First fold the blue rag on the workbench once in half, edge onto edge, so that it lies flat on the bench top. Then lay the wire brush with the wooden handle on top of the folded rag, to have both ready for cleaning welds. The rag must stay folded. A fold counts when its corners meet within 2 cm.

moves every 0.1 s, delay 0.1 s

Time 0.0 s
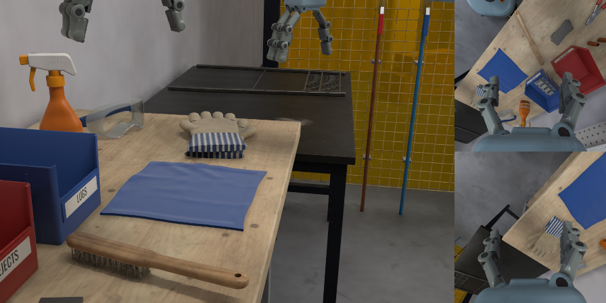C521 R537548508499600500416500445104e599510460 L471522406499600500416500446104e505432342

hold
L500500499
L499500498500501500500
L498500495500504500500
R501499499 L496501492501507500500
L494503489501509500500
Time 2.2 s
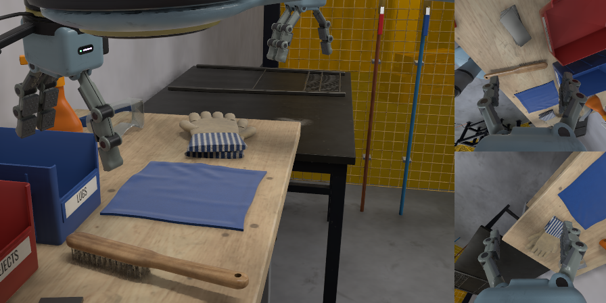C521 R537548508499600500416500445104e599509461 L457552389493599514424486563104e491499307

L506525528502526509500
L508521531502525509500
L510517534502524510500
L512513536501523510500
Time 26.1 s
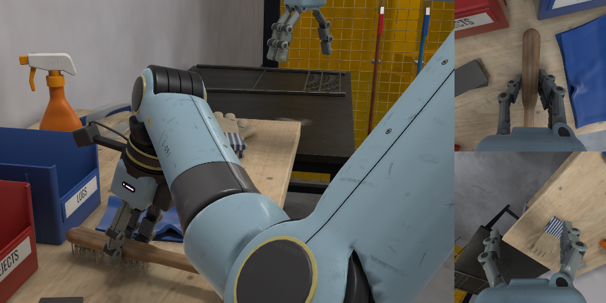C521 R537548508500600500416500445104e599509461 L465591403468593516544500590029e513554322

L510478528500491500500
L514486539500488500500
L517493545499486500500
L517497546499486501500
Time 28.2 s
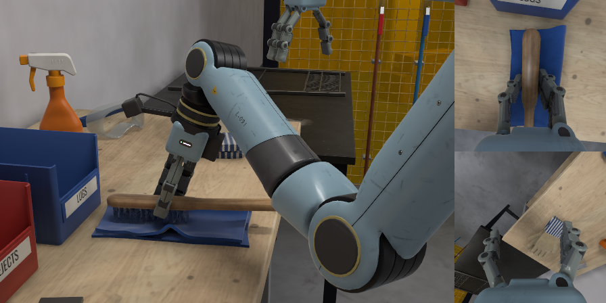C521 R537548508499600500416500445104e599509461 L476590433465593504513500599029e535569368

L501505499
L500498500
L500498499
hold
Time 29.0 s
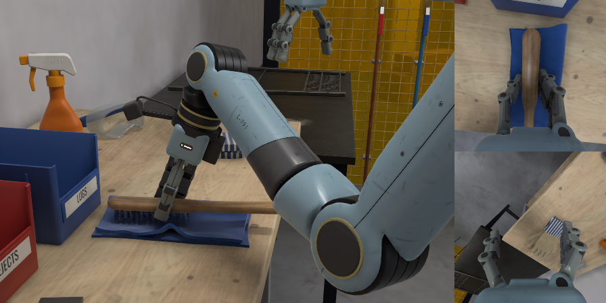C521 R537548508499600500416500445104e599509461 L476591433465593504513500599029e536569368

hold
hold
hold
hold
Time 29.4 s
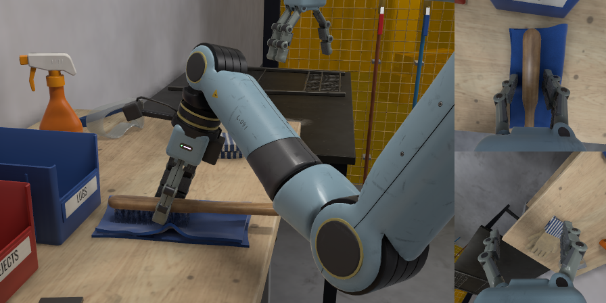C521 R537548508499600500416500445104e599509461 L476591433465593504513500599052e536569368

hold
L500496500
L500488500501500501500
L500477499502500502500
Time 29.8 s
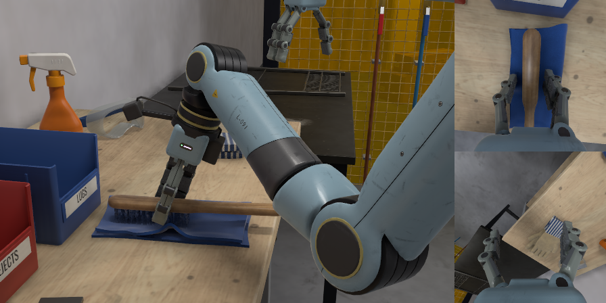C521 R537548508499600500416500445104e599509461 L476591433465593504513500599052e536569368

L501465498503500503500
L502456498506500506500
L504454497509500510500
L506457495511500512500
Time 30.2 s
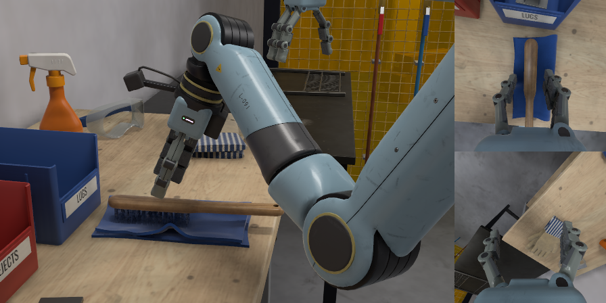C521 R537548508500600500416500445104e599509461 L476578432460591509513496599052e534568369

L507460494512500513500
L506464494511500512500
L504473495509500509500
L503482497506500506500
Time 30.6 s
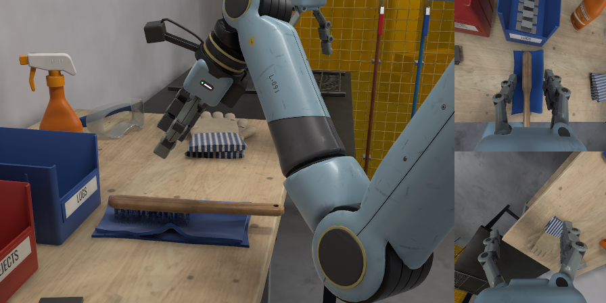C521 R537548508500600500416500445104e599509461 L479561430445580523515482597052e536570365

hold
hold
L500500500
hold
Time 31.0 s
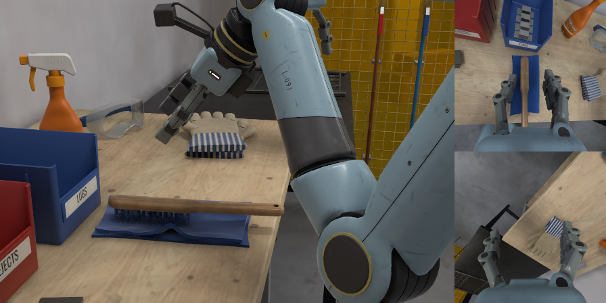C521 R537548508499600500416500445104e599509461 L479557429441576528516478596052e537571363

L499501500500500499530
L497508502499501497500
L493517504499503493500
L488528507498505488500
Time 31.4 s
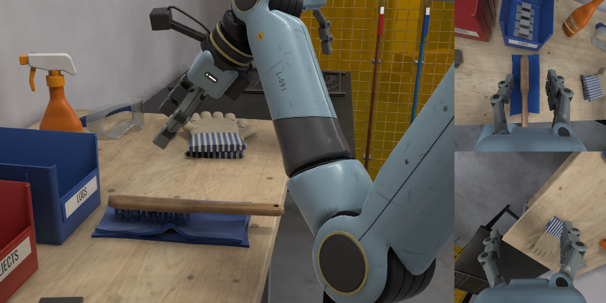C521 R537548508499600500416500445104e599509461 L478559430444578527517478596069e535571363

L485535508498506485500
L485537508498507484500
L488535507498506484500
L492532505498504486500
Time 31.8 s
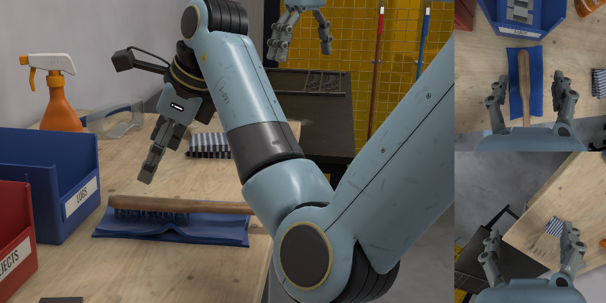C521 R537548508499600500416500445104e599509461 L472573433463589528520478595082e525567357

L495530504499502489500
L498530504500501490500
L501528503500500490500
L506521501500500493500
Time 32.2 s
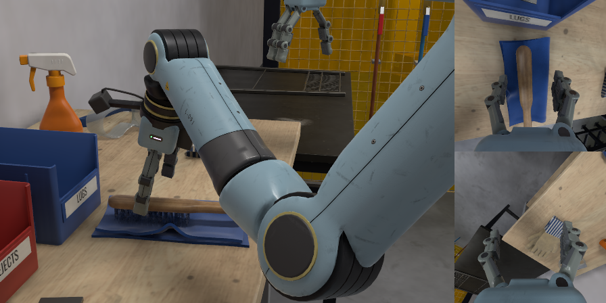C521 R537548508499600500416500445104e599509461 L470586435479594527519477595082e521564357

L512513500500500496500
L518506499
L521501498
L522499497500500501500
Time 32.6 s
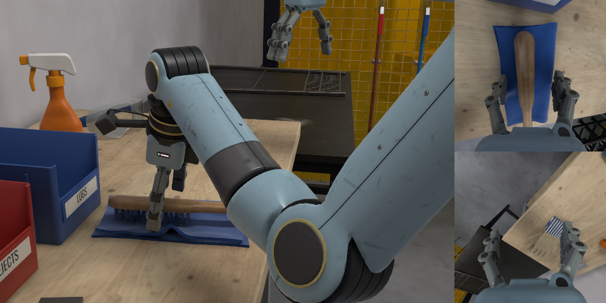C521 R537548508499600500416500445104e599509461 L476591435484595527517476596082e523566357

L522500497
L523500497500500501500
L525499496500500501500
L526499496500500501500
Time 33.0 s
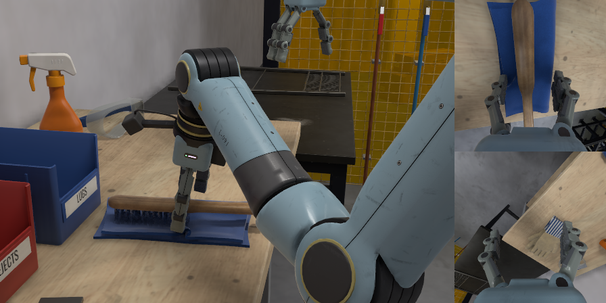C521 R537548508500600500416500445104e599509461 L485591434482595527518476595082e530569355

L526499496500500501500
L526500495500500501500
L526500495500500502500
L526500495
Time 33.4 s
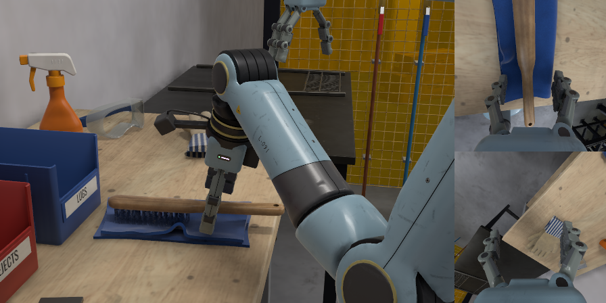C521 R537548508500600500416500445104e599509461 L495591432480594527518476595082e540573354

L525497495500500501500
L521491494501501502500
L514481493503501503500
L505466491506502503500
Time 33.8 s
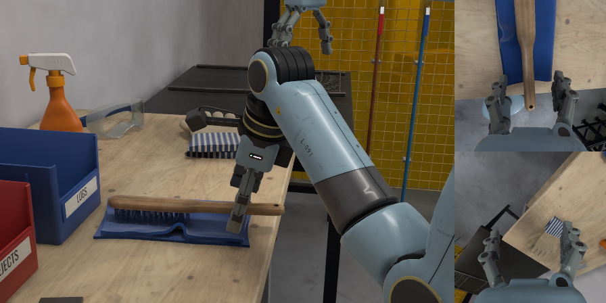C521 R537548508500600500416500445104e599509461 L505589430478593529520475595082e551576354

L495454491508502504500
L482449492506502507500
L474450495504501510500
L470453497503501511500
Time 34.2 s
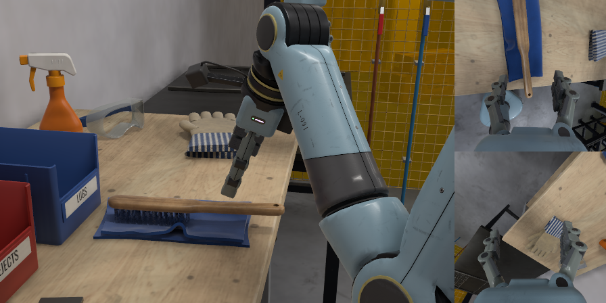C521 R537548507499600500416500445104e599509461 L501570426471588538524469592082e543575350

L471459498503501509500
L477468498502501507500
L485479498501500505500
L493490499
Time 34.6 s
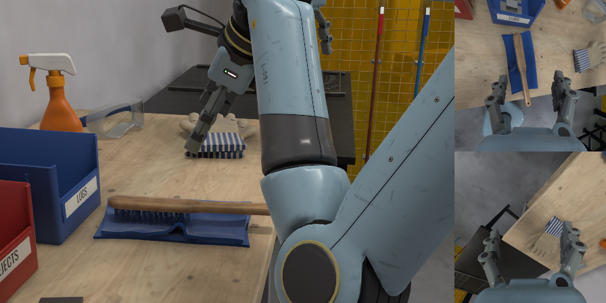C521 R537548508499600500416500445104e599509461 L491555426461583541529469590082e525567349

L498496500
hold
hold
L504508501500500499500
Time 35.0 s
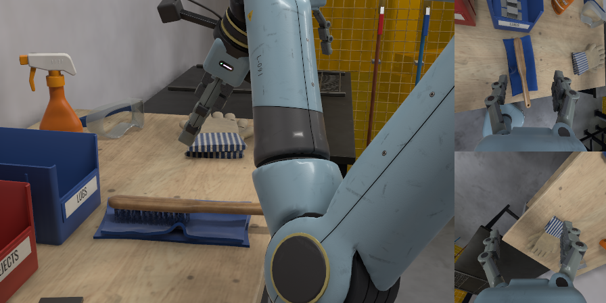C521 R537548508499600500416500445104e599509461 L490554426460582541529469590082e522566349

L507517503499500497500
L512528505497499495500
L515536507496498493500
L517541508495498492500
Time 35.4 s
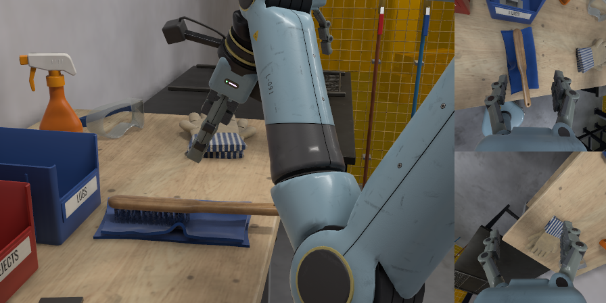C521 R537548508500600500416500445104e599509461 L493562427464585539527470591082e528569350

L515540508495498492500
L512536507496499493500
L508532506497499493500
L505529506497499494500
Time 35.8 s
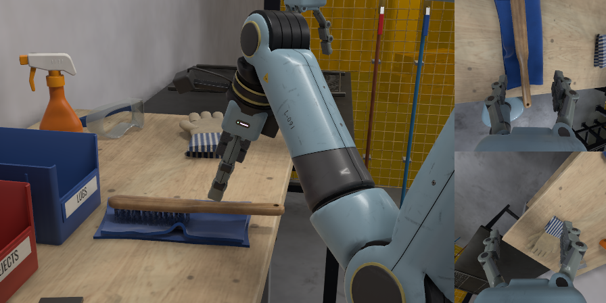C521 R537548508499600500416500445104e599509461 L498578431473591532522473594082e542574355

L503528506496499494500
L503524505497500495500
L502518504498500496500
L502509502
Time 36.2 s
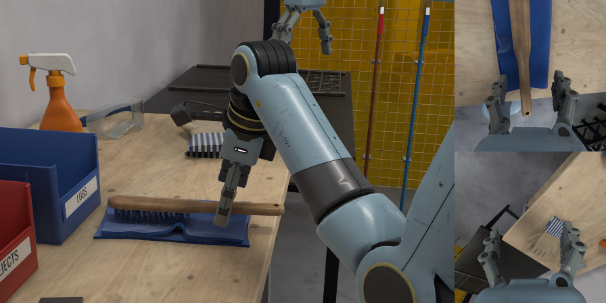C521 R537548508499600500416500445104e599509461 L500589433480594528519476595082e545575356

L501503500
L500500499500500500500
L500499499
hold
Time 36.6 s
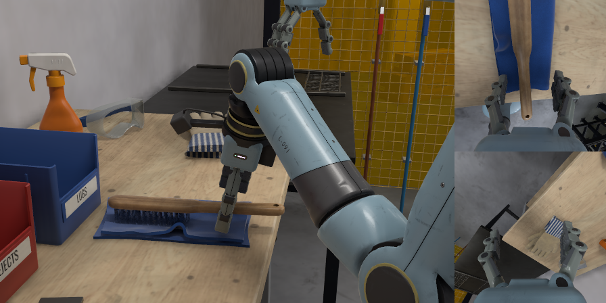C521 R537548508499600500416500445104e599509461 L500591433481595527519477595082e546575357

hold
L500501500
L500502500
L500504500
L500503500
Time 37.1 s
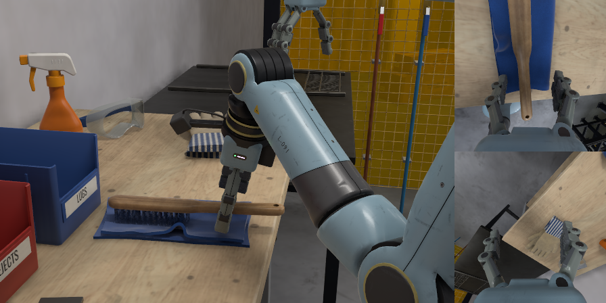C521 R537548508499600500416500445104e599509461 L500591433481595527518477595082e546575357

L501503500
L501503499
L500504499
L500503500
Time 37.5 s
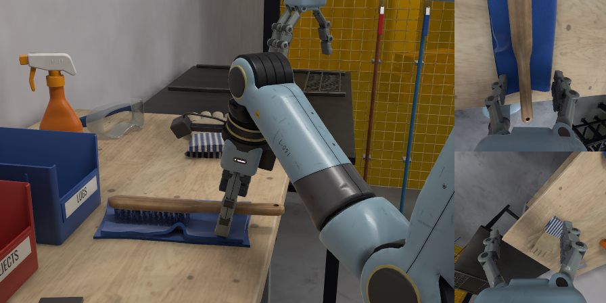C521 R537548508499600500416500445104e599509461 L500593433481595527518477595082e546575356

hold
hold
hold
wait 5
L503499499
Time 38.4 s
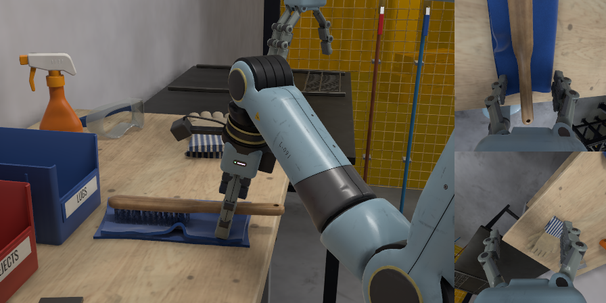C521 R537548508499600500416500445104e599509461 L500594433481595527519477595082e547575356

L505499499
L507500499
L507500499
L507500499
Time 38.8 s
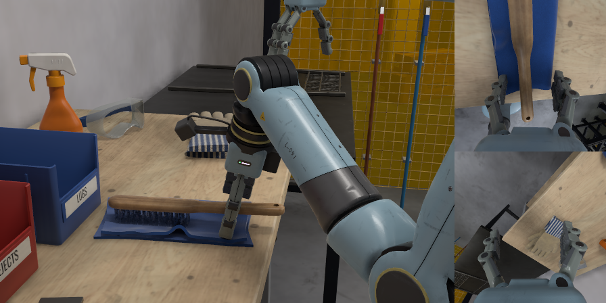C521 R537548508499600500416500445104e599509461 L502593433481595527519477595082e548576356

L506500499
hold
hold
hold
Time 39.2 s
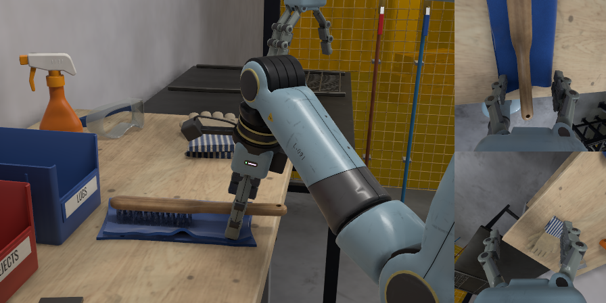C521 R537548508499600500416500445104e599509461 L503593433481595527519477595082e551576356

L501499499
L503499499
L504499499
L504498500
L503498500
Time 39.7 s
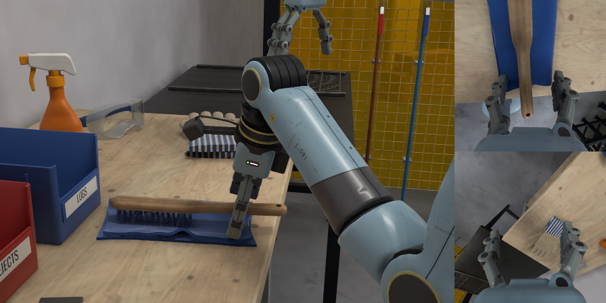C521 R537548508499600500416500445104e599509461 L504593433481595527519477595082e552576356

L502497500
L502496499
L502493499
L501487497502500501500
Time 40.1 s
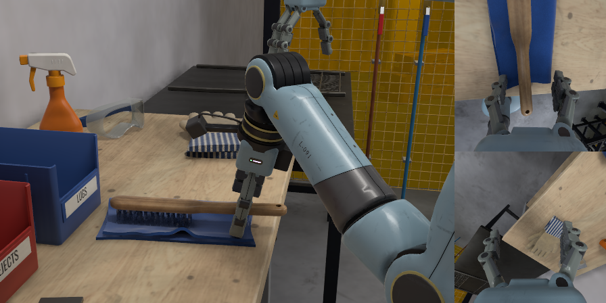C521 R537548508499600500416500445104e599509461 L505592433481595527519477595082e552576357

L500479495504501503500
L498466491506501505500
L494456489507502507500
L485451489506502509500
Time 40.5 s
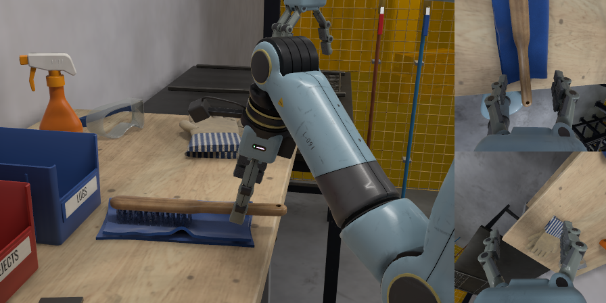C521 R537548508499600500416500445104e599509461 L505584431478592532520472594082e550576355

L477451491505501511500
L472453493504501511500
L472457495503501511500
L477467496502501508500
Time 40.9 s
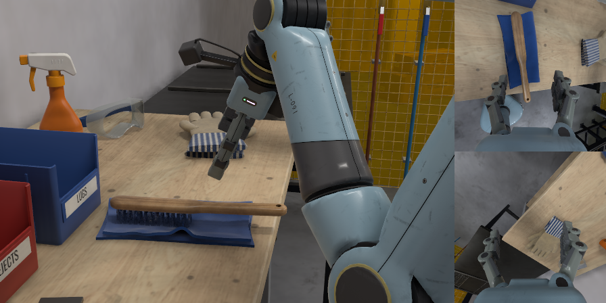C521 R537548508499600500416500445104e599509461 L497564427466585540527468591082e534572350

L484477497501500506500
L492488498501500503500
hold
hold
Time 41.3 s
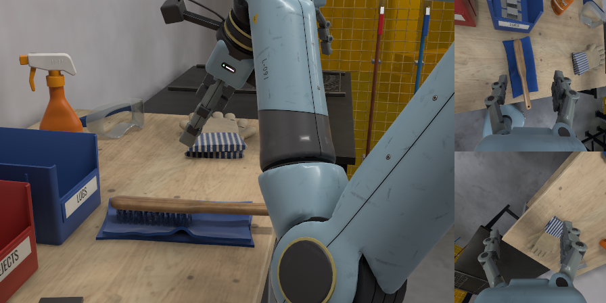C521 R537548508499600500416500445104e599509461 L490554425459581541530469590082e523566349

hold
hold
hold
hold
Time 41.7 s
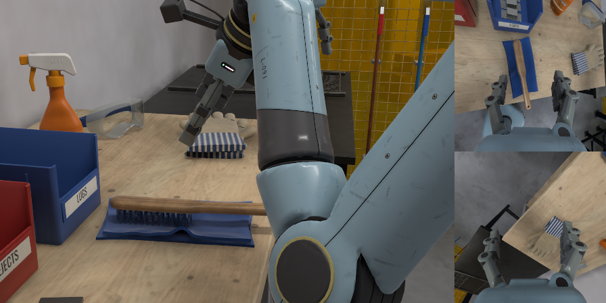C521 R537548508499600500416500445104e599509461 L490554425459581542530469590082e523566348

hold
hold
hold
hold
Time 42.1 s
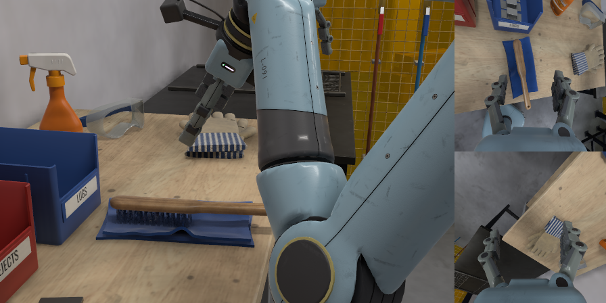C521 R537548508499600500416500445104e599509461 L490554425459581542530469590082e523566348

done
